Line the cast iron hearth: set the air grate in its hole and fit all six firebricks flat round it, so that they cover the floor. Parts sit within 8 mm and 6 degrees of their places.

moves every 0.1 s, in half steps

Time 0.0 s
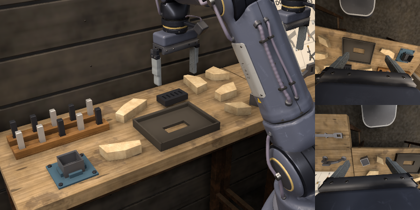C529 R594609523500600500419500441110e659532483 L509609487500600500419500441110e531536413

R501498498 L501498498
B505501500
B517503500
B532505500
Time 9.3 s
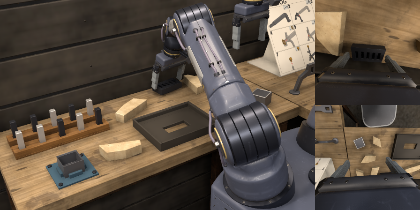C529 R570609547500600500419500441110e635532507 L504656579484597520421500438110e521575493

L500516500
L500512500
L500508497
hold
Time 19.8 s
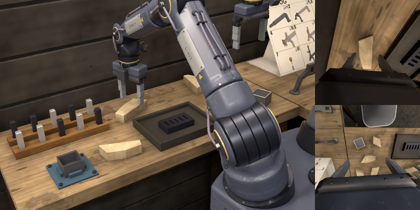C529 R570609547500600500419500441110e635532507 L474650537500600500579500439066e512556476

L492504503498486499500
L496502502500492500500
L500498500502498501506
hold
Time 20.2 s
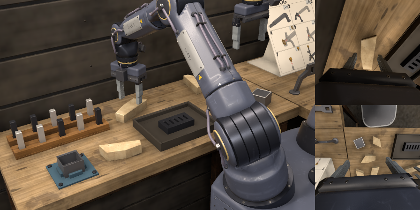C529 R570609547500600500419500441110e635532507 L473651537500600500582500443062e511558477

L501498498500500500500
hold
hold
hold
L500504497
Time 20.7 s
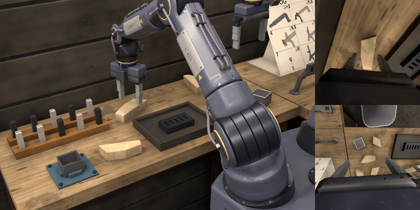C529 R570609547500600500419500441110e635532507 L473651537500600500582500443062e511558478

L500508497
L500514500
L502520501
L500522500
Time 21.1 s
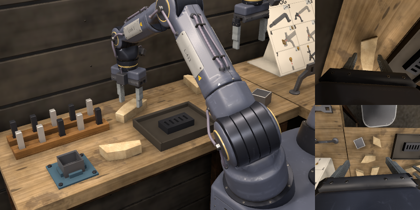C529 R570609547500600500419500441110e635532507 L473655538500600500582500443062e511560479

L500518497
L500514497
L500510500
hold
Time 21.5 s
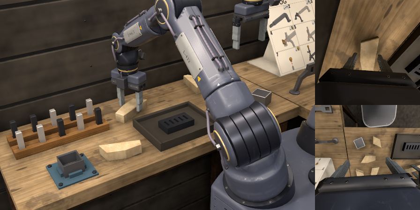C529 R570609547500600500419500441110e635532507 L473658538500600500582500443062e510561480

L501500498
L501498498500500500472
hold
hold
hold
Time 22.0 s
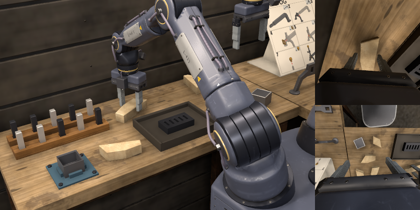C529 R570609547500600500419500441110e635532507 L473658538500600500582500443052e510561480

hold
L500498497
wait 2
L500492497
L501484498
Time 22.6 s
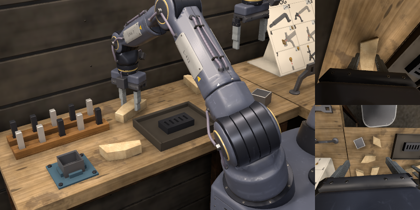C529 R570609547500600500419500441110e635532507 L473657538500600500582500443046e510561480

L501472498
L501462498
L501456498
L503456497500504500500
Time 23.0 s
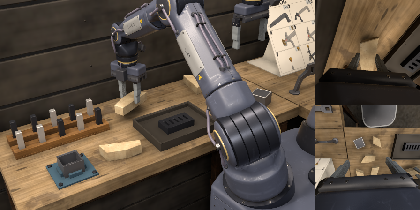C529 R570609547500600500419500441110e635532507 L473650538500600500582500443046e511558478

L504460493500510500500
L505464491500514500500
L507472485500520500500
L508482481500526500500
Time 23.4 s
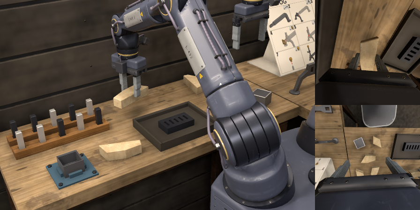C529 R570609547500600500419500441110e635532507 L474644535500600500574500433046e512554474

L511490478500532500500
L512494476500534500500
L512496476498536499500
L512496476498536499500
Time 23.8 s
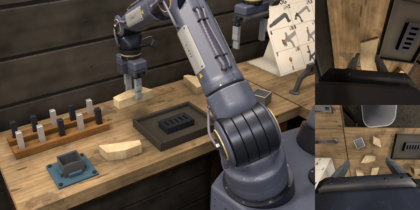C529 R570609547500600500419500441110e635532507 L477643531500600499553499415046e511551470

L514496475500536500500
L514496475500536500500
L512496476500538500500
L512496476500536500500
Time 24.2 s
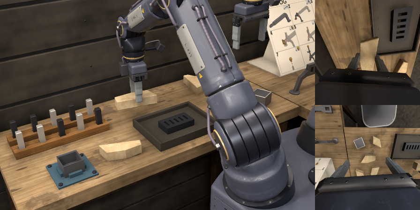C529 R570609547500600500419500441110e635532507 L479643526500600499528499404046e511547465

L512494476500536500500
L514496475500536500500e487490475
L514498475500536500500
L512498476500538500500
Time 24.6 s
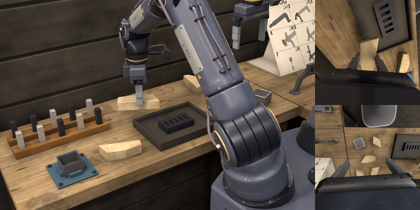C529 R570609547500600500419500441110e635532507 L482643520500600500499500400046e509545459

L514496478500538500500
L514496475500536500500
L512496474500536500500
L511496475498536499500
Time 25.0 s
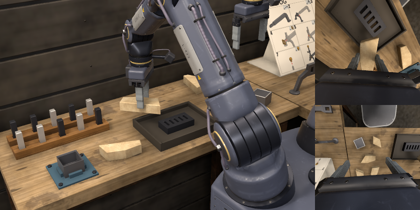C529 R570609547500600500419500441110e635532507 L485643515500600500472500404046e508542454

L512496476498536499500
L514496475500536500500
L512494476500536500500
L514494478501536498500
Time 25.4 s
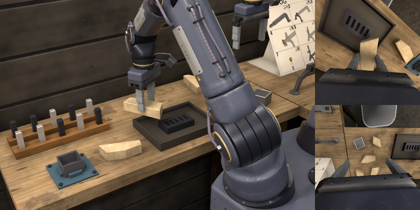C529 R570609547500600500419500441110e635532507 L487643511500600499446500416046e507541449

L514496478500538500500
L514498478500538500500
L511498478500534500500
L511498478500532500500
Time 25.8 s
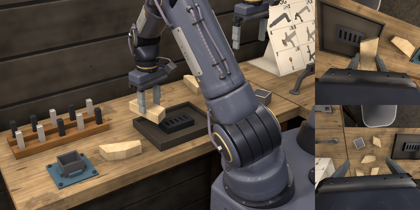C529 R570609547500600500419500441110e635532507 L490643506500600499425500434046e506539445

L511500481500528500500
L510504485500524500500
L506506490500518500500
L502506491500512500500
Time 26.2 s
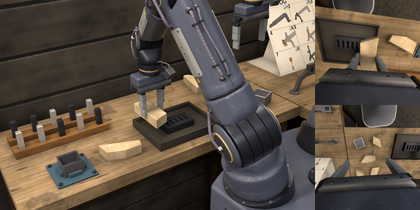C529 R570609547500600500419500441110e635532507 L492644503500600499415500447046e506539443

L502508494
L503508497500502500500
L501508498
L501506498
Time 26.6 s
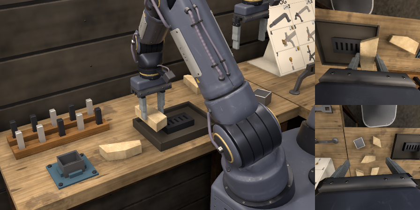C529 R570609547500600500419500441110e635532507 L492647503500600499414500449046e505539443

L501504498
L501502498
hold
hold
hold
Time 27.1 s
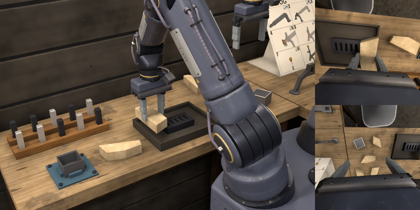C529 R570609547500600500419500441110e635532507 L492648503500600499414500449046e505540444

L501498498503500500500
L501502498
L501506498502500501500
L501508498502500501500
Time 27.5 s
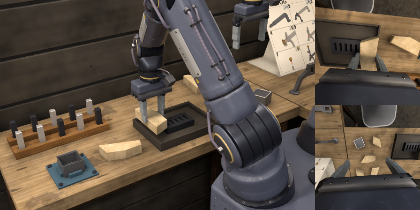C529 R570609547500600500419500441110e635532507 L492649503500600500414500449046e505540444

L501510498
L500510497
L501506498
L503502500
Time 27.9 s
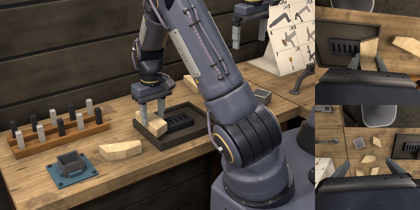C529 R570609547500600500419500441110e635532507 L492652503500600501414500449046e504540445

hold
L500498500
hold
hold
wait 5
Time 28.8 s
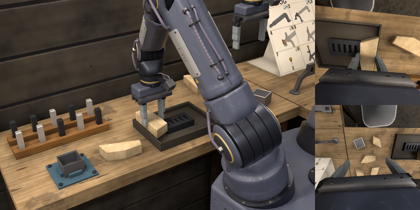C529 R570609547500600500419500441110e635532507 L492652503500600501414500449046e504541446

L501500498
L501504498
L501508498499502502500
L500510497
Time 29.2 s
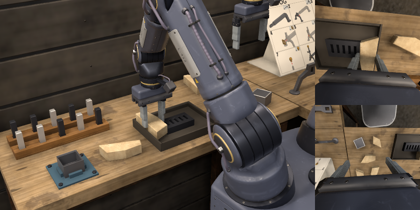C529 R570609547500600500419500441110e635532507 L492654503500600500414500450046e504541447

L500508497
L500504497
L500504497
hold
hold
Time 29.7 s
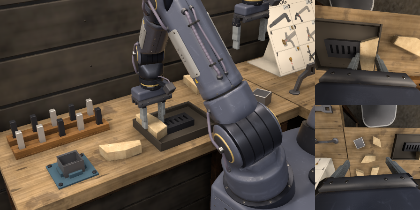C529 R570609547500600500419500441110e635532507 L492654503500600501414501450046e503542447

L500506497
L500508497
hold
L500510497499498502515
L500510497499498502510
hold
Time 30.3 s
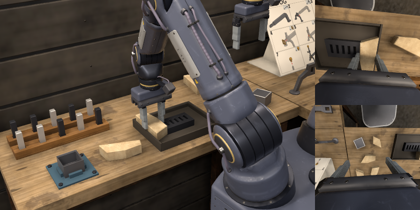C529 R570609547500600500419500441110e635532507 L492654503501600501414501449046e503542447

hold
hold
hold
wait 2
L501506496
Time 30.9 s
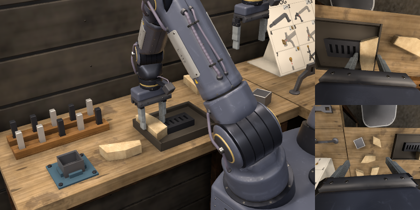C529 R570609547500600500419500441110e635532507 L492654503501600501414501449056e503542447

L503500497
L503490497
L503478497
L500472497
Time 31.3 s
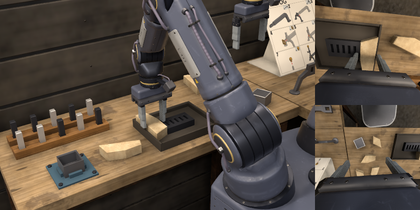C529 R570609547500600500419500441110e635532507 L492652503500600500414500449056e504541446

L498472496
L495476493500494500500
L493482489500488500500
L487490481500478500500
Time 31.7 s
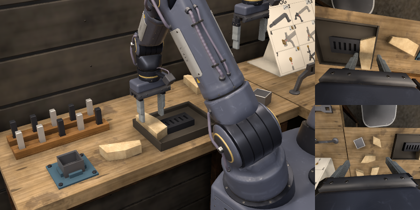C529 R570609547500600500419500441110e635532507 L491647502500600500417500445056e505539443

L481496476500470500500
L478500473500466500500
L477500472500464500500
L478500470500464500500
